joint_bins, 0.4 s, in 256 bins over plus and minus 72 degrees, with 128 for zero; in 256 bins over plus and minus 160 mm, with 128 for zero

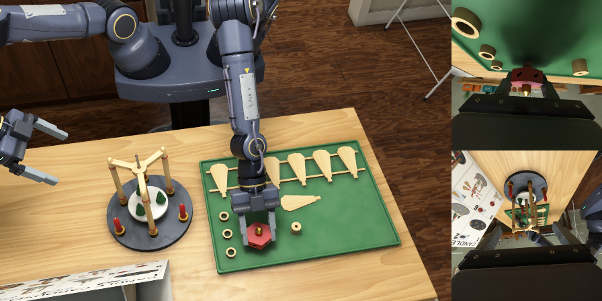R joints 56 50 75 59 -24 93 -80, 537 -333 256, 9 70 -70, -99 12 -1, 110. L joints -34 65 -38 83 -49 0 69, 695 91 48, 71 1 -71, -1 100 1, 56. Torso joints 530. Base. Camera 1182 -77 1082, -59 10 -80, 16 99 1

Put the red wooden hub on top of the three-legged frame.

128 128 128 128 128 128 128 254 133 111 145 131 117 142 123 101 129 128 128 128
